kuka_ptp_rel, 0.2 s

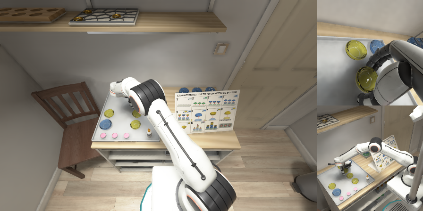R joints -38 57 71 -64 67 93, 696 324 35, 0 -1 -100, 69 -73 1, 77, tips 21 17 177, 34 115 178, 9 115 178, -14 57 94, -30 55 85. Torso joints 586. Base. Head 0 50. Camera 19 158 828, 64 0 -77, 0 -100 0

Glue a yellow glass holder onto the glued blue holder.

GRIP(70.3)
SET_thumb({thumb_x 0.2, thumb_y 3.5, thumb_z 0.0})
SET_index({index_x 0.0, index_y -3.6, index_z 0.0})
SET_middle({middle_x 0.0, middle_y 1.2, middle_z 0.0})
